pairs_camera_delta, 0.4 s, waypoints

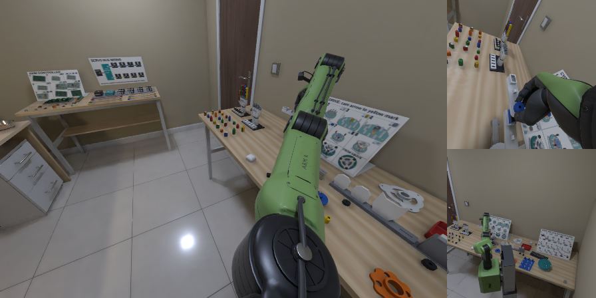R 357 -176 703, -4 84 54, 18 -52 83, 18, tips 14 30 124, 23 64 125, 6 62 125, -10 41 58. Base. Head -60 35. Camera 501, 0 -82 -57

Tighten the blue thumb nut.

position x=+0 y=+0 z=+0 rotation rx=-2.6 ry=+23.7 rz=+13.3 grip=-14 thumb thumb_x=+3 thumb_y=+12 thumb_z=-3 index index_x=-1 index_y=-4 index_z=-1 middle middle_x=+0 middle_y=-2 middle_z=-1 ring ring_x=-1 ring_y=+1 ring_z=-2 | base forward=+1 left=+0 turn_left=+0.0 | head pan=+0.0 tilt=+0.1
